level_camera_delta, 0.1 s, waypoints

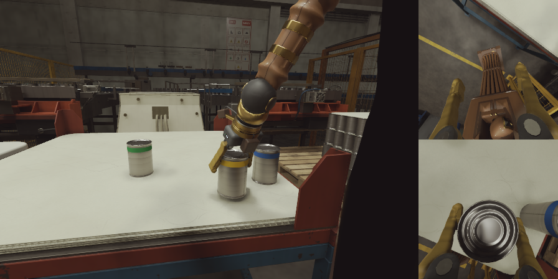R 63 195 508, -19 88 43, 92 1 40, 94. L -245 -68 141, 0 100 0, 59 0 81, 100. Camera 308, 0 24 97, 100 -1 0

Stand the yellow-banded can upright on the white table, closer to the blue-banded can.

R509513501500501500491 L499499500500500500500
